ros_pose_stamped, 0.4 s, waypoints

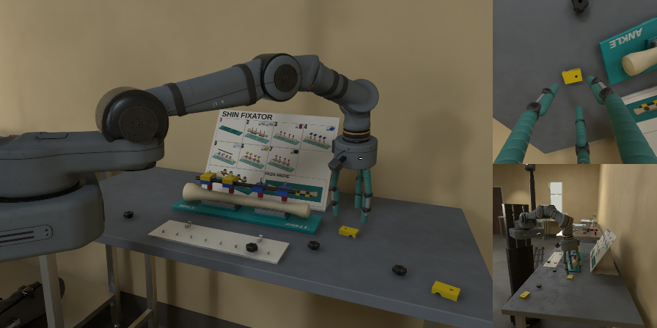R 769 23 909, 14 9 -99, -87 48 -8, 69. Base. Camera 109 -679 1273, 43 87 -26, 90 -44 2
pose: {position: {x: 0.7687, y: 0.0226, z: 0.9095}, orientation: {x: -0.507, y: 0.858, z: 0.001, w: 0.083}}
gripper: {position: 0.0685}
base: {forward: 0.0000, left: 0.0000, turn_left: 0.000}

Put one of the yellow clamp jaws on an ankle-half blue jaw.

pose: {position: {x: 0.7686, y: 0.0214, z: 0.8677}, orientation: {x: -0.507, y: 0.858, z: -0.001, w: 0.086}}
